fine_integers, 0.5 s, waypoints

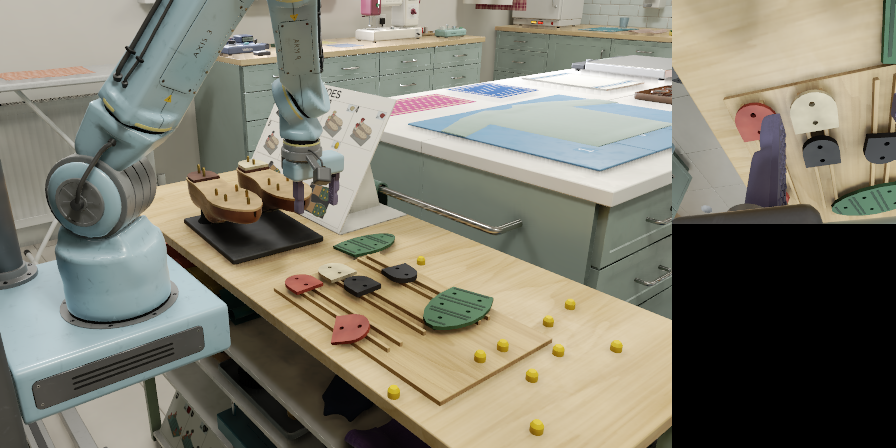R 395 15 887, 0 4 -100, 100 0 0, 62. Base. Camera -160 -842 1258, 55 75 -37, 80 -59 -1
39473,1520,88733,-22000,-21955,-462,6207,0,0,0

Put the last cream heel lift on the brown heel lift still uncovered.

38414,-6210,82357,-22128,-22252,15,6207,-2,10,0
